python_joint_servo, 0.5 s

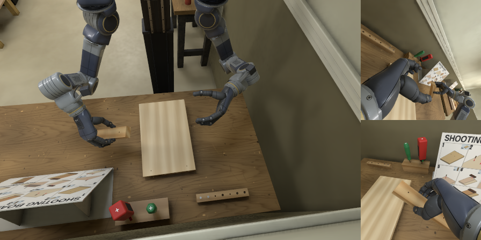R joints 48 41 -35 105 54 -100 35, 487 -209 169, -10 56 -82, 98 -9 -18, 33, tips 17 22 124, 22 71 125, 4 70 125, -12 70 122, -27 66 109. L joints 71 32 -60 113 89 -63 60, 463 115 268, 0 -100 0, -96 0 28, 79, tips 15 0 124, 21 -94 126, 4 -94 125, -12 -95 121, -28 -96 107. Torso joints 601. Base. Camera 790 1 819, -45 7 -89, 12 99 2
right.servo_j([0.835, 0.718, -0.610, 1.836, 0.939, -1.741, 0.602])
right.gripper.move(0.033)
right.move_thumb(0.017, 0.022, 0.124)
right.move_index(0.022, 0.071, 0.125)
right.move_middle(0.004, 0.070, 0.125)
right.move_ring(-0.012, 0.070, 0.122)
right.move_little(-0.027, 0.066, 0.109)
left.servo_j([1.241, 0.557, -1.054, 1.967, 1.554, -1.104, 1.042])
left.gripper.move(0.079)
left.move_thumb(0.015, 0.000, 0.124)
left.move_index(0.021, -0.094, 0.126)
left.move_middle(0.004, -0.094, 0.125)
left.move_ring(-0.012, -0.095, 0.121)
left.move_little(-0.028, -0.096, 0.107)
torso.move(0.601)
base.move(0.000, 0.000, 0.000)

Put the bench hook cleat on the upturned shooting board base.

right.servo_j([0.720, 0.765, -0.459, 1.768, 1.140, -1.717, 0.907])
right.gripper.move(0.019)
right.move_thumb(0.019, 0.067, 0.104)
right.move_index(0.021, 0.044, 0.116)
right.move_middle(0.005, 0.056, 0.120)
right.move_ring(-0.012, 0.063, 0.120)
right.move_little(-0.027, 0.067, 0.109)
left.servo_j([1.056, 0.634, -1.123, 1.997, 1.340, -0.997, 1.383])
